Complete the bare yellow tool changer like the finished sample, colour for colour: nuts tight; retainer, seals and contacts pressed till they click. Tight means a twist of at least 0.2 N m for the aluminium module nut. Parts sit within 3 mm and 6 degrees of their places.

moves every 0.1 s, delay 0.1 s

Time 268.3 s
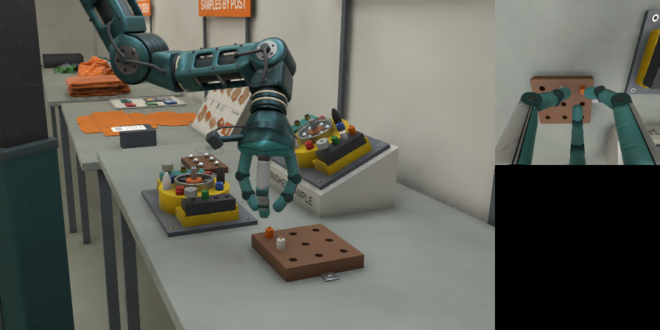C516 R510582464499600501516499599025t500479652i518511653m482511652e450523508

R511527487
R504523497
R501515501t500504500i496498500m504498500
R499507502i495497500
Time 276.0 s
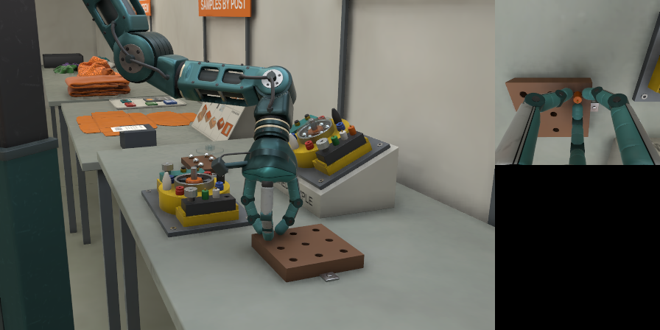C516 R510593470500600500516500599018t500483653i515509653m485509652e452523509

Rt500505500m504498500
Rt500506500i499500500m504497500
Rt500504498i495497498m504498498
Rt500509495i488493493m511494493
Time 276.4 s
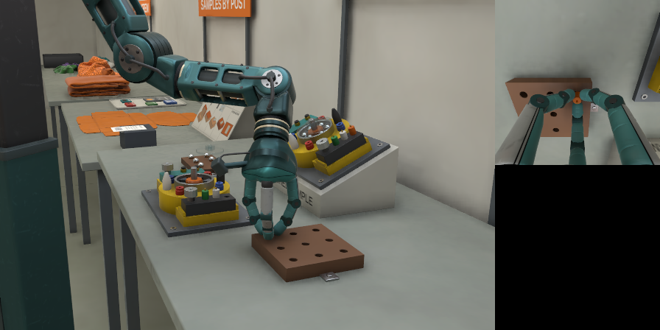C516 R510593470500600500516500599011t500487654i512507653m487507653e452523509

Rt500511493i485491491m514492491
Ri486492491
hold
Rt500510495
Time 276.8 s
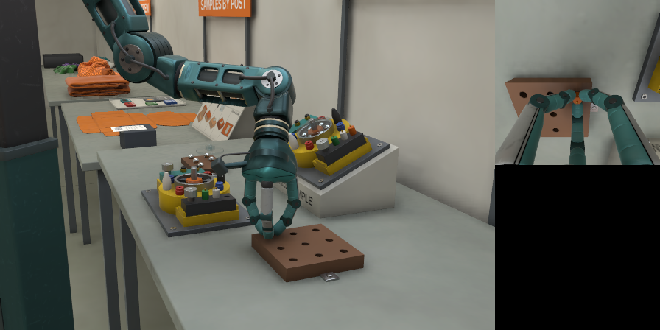C516 R510593470500600500516500599008t500488652i510506652m488507652e452523509

R500498500
R500490501
R498480503
R490472515
